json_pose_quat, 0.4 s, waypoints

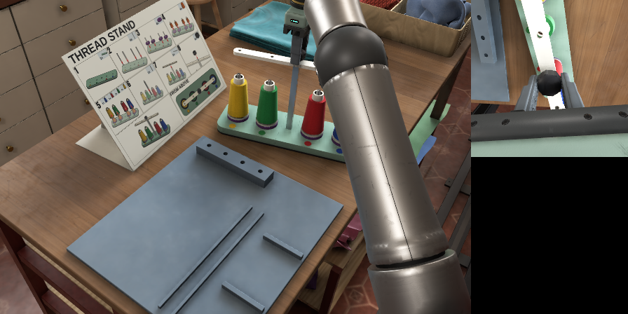R 516 -485 237, 0 0 -100, 17 -99 0, 31. Base. Camera 103 335 762, 42 -60 -68, -81 -59 1
{"arm": {"position": [0.516, -0.485, 0.237], "rotation": [0.002, 0.996, 0.085, 0.000], "gripper": 0.031}, "base": [0.000, 0.000, 0.000]}

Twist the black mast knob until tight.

{"arm": {"position": [0.518, -0.483, 0.237], "rotation": [0.001, 0.951, -0.310, -0.001], "gripper": 0.021}}
